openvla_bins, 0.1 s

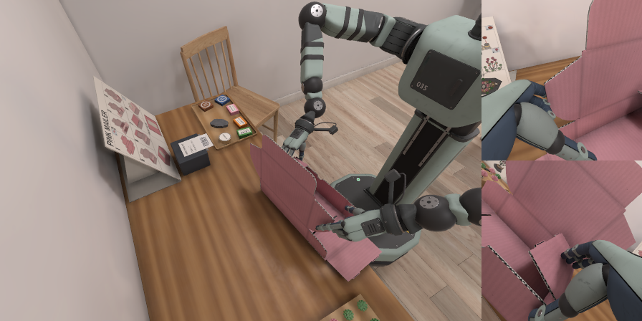R 175 11 832, -6 89 45, -73 27 -62, 81, tips 13 -7 103, 18 87 105, 4 90 105, -10 90 103. L 233 144 614, -32 6 95, 85 -43 31, 61, tips 12 11 103, 13 -89 104, 5 -37 62, -8 -34 55. Base. Camera 1528, -6 -65 -76

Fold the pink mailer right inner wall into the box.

130 131 128 138 124 124 252 128 128 128 128 127 128 128 128 128 128 128 128 129 128 128 128 128 128 193 128 128 128 128 128 128 128 128 128 128 128 128 128 128 128
